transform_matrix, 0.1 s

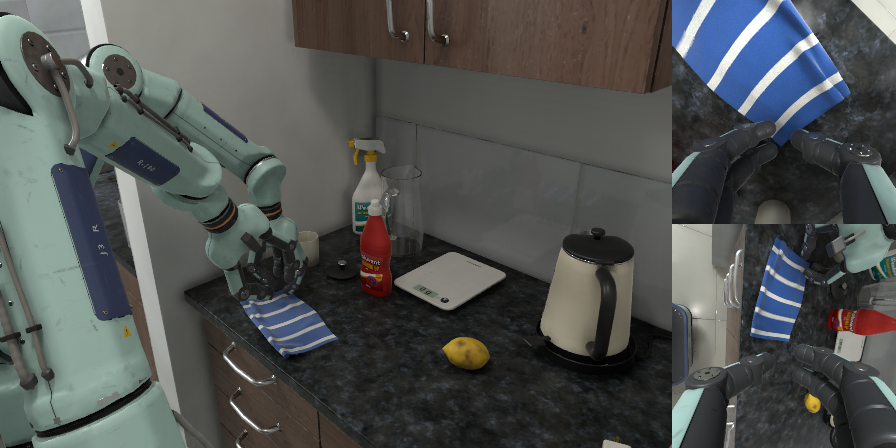R 462 183 1024, 51 6 -86, 86 5 51, 22, tips 0 -23 177, 15 22 178, -15 22 178. L 611 391 870, 9 1 -100, -64 76 -5, 16, tips 0 20 176, 15 -19 177, -15 -19 177. Camera -24 -586 1545, 58 70 -42, 76 -65 -4
right matrix: -0.072 0.856 0.511 0.462 0.997 0.049 0.059 0.183 0.026 0.514 -0.857 1.024; gripper: 0.022; thumb: 0.000 -0.023 0.177; index: 0.015 0.022 0.178; middle: -0.015 0.022 0.178
left matrix: -0.761 -0.643 0.088 0.611 -0.645 0.764 0.009 0.391 -0.073 -0.050 -0.996 0.870; gripper: 0.016; thumb: 0.000 0.020 0.176; index: 0.015 -0.019 0.177; middle: -0.015 -0.019 0.177

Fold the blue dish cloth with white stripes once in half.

right matrix: -0.071 0.856 0.512 0.462 0.997 0.048 0.059 0.183 0.026 0.514 -0.857 1.025; gripper: 0.023
left matrix: -0.741 -0.667 0.077 0.606 -0.668 0.744 0.012 0.393 -0.065 -0.043 -0.997 0.895; gripper: 0.020; thumb: 0.000 0.022 0.177; index: 0.015 -0.020 0.178; middle: -0.015 -0.021 0.178
